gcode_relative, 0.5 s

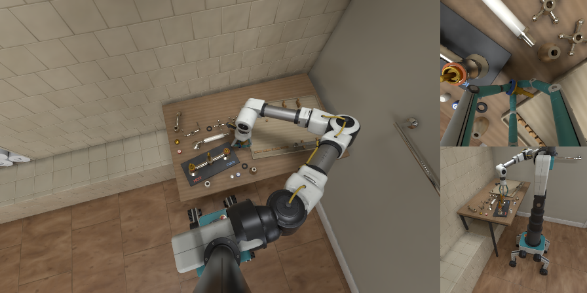R 423 -256 800, 0 0 -100, 26 -97 0, 11, tips 0 -6 197, 14 6 199, -12 5 199. Base. Camera 56 -26 1864, 34 -10 -93, -30 -95 0

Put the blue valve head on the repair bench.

G91 G1 X-5.9 Y-2.6 Z-7.9 A0.3 B-0.1 C39.7 S0.0
M100 (thumb) 0.0 -1.3 0.3
M100 (middle) 1.0 0.0 0.0
